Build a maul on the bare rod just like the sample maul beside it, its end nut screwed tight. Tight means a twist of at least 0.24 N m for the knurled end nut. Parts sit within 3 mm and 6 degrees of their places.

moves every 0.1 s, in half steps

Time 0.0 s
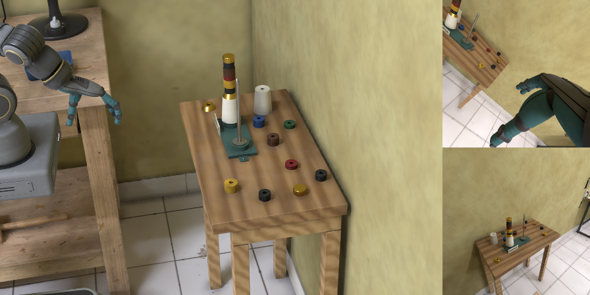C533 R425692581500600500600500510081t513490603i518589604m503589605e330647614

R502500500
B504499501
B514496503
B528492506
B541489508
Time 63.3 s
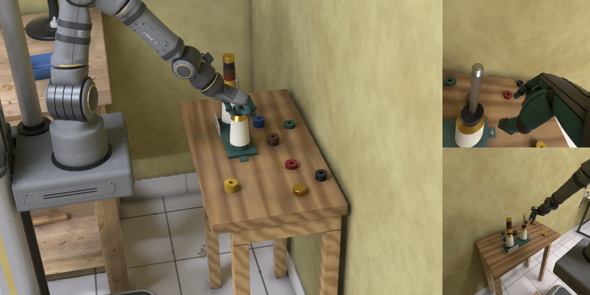C533 R504740658515593534591501458028t513511604i513567605m505536562e415643648

R518498465500490500500
R518496465500490500500
R518496465500490500500
R516500465500490500500
R512502467500490500500
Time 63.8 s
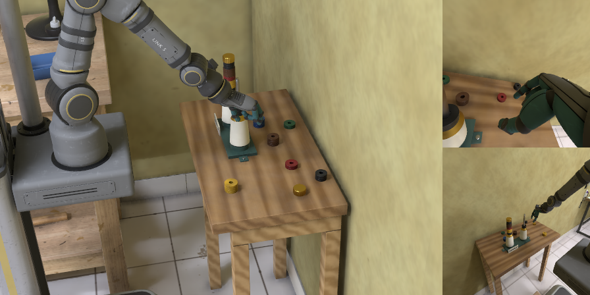C533 R507740652513593534594500465028t513511604i513567605m505536562e421641636

R510504468502490500500
R510504470502492500500
R510504468502492500500
R510504470500490500500
R510506468500490500500
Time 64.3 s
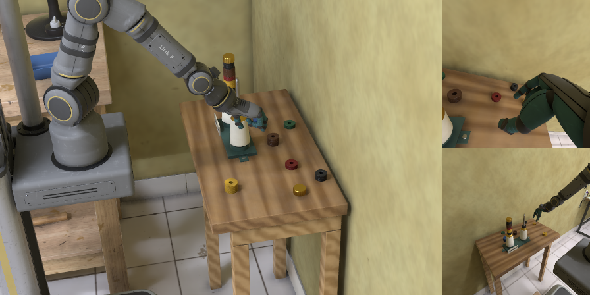C533 R510741644510593535596500473028t513511604i513567605m505536562e424642625

R504512460500488500500
R495522448502484500500
R485528437502480500500
R470538430502474500500
R450552427500470500500
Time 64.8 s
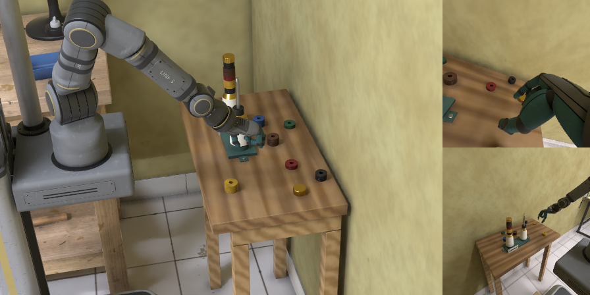C533 R506747631503593537599501488028t513511604i513567605m505536562e425647605

R441564437500468498500
R442570455500470498500
R457566476502476500500
R474560491500482502500
R488542497500488502500
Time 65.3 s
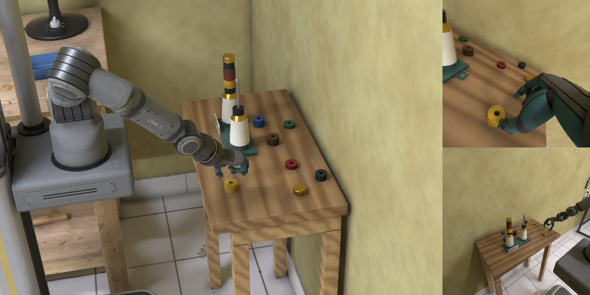C533 R496762624497593537600500508028t513511604i513567605m505536562e419663581

R496522502
hold
hold
R502502502
R502512506
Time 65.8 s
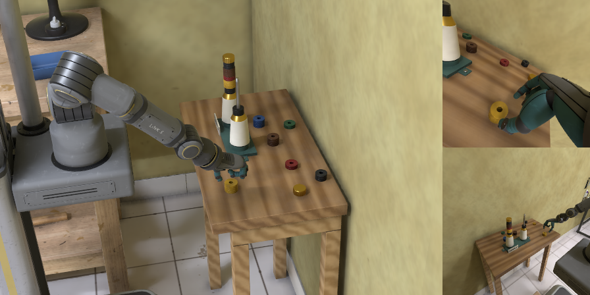C533 R495764624496593537600500510028t513511604i513567605m505536562e420665580

R501524512
R499536516
R499540518e551498527
R499534514e543500522
R500524508e531500516
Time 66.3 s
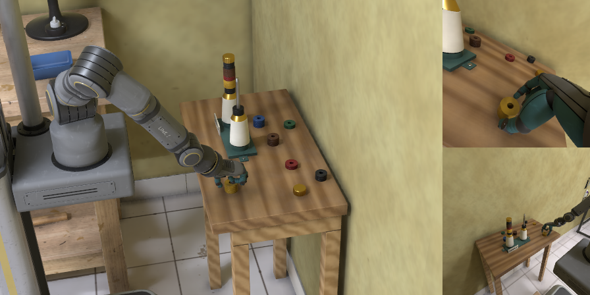C533 R495772627496593537600500510028t513511604i513567605m505536562e429665584

Re516500509
hold
R500502500
hold
R500500500
Rt500503500i500497500
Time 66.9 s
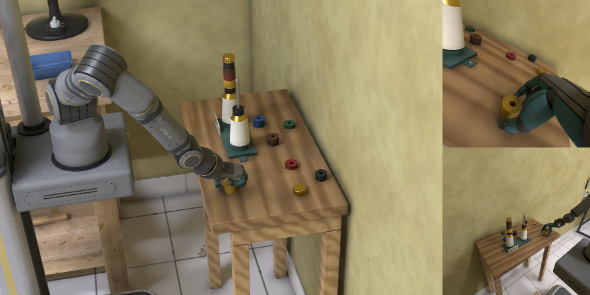C533 R495773628496593537600500510028t513511604i513567605m505536562e432665585

Rt500505500i500495500
Rt500505500
Rt500505500i500495500
Rt500504500i500495500
Rt500504500i500495500
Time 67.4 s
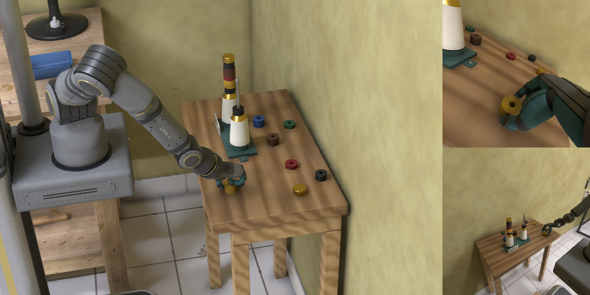C533 R495773628496593537600501510019t513517604i513561605m505536562e431665585

Rt500499500i500499500
Rt500505499i500495499
Rt500511498i501489497m500500498
Rt501515497i502486496m500500497
hold
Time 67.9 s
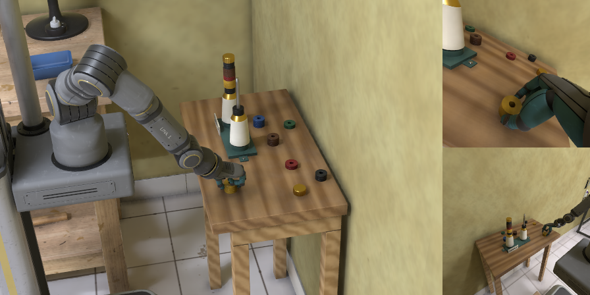C533 R495773628496593537600501510017t513518604i513559605m505536560e431665585

Rt501515497i502486497m500500497
Rm500500497
hold
Ri501486496m500500497
hold
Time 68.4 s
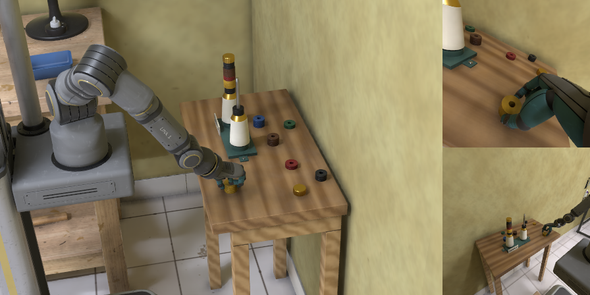C533 R495773628496593537600501510016t513519604i513559605m505536556e431665585

hold
Rm500501498
R500500502
hold
hold
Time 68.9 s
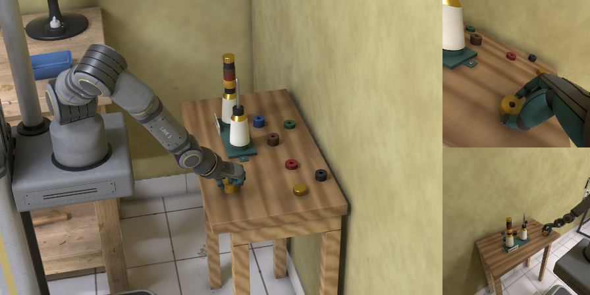C533 R495773628496593537600501510017t513518604i513558605m505537553e432665585

hold
R500488500500498500500
R500474502
R502450506500496500500
R503430512500496500500
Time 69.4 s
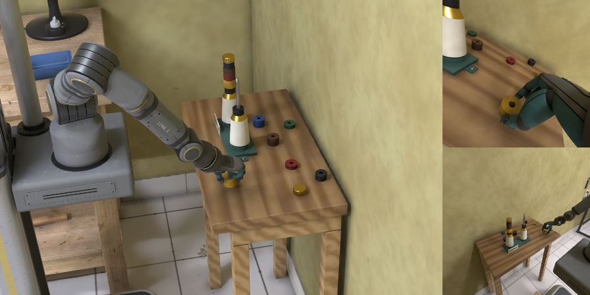C533 R495767629495593537599501511017t513518604i513558605m505537553e428663585

R505410522500494500500
R506400534500494500500
R510394543502494500500
R511394551502492500500
R511396555502492500500
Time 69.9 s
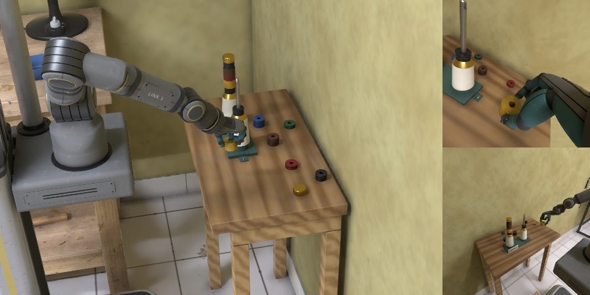C533 R496743637493593536599501516017t513518604i513558605m505537553e415659584

R509400561502492500500
R510406565502492500500
R512410569500492500500
R516412575500494500500e515486521
R518416581500494500500e525484525
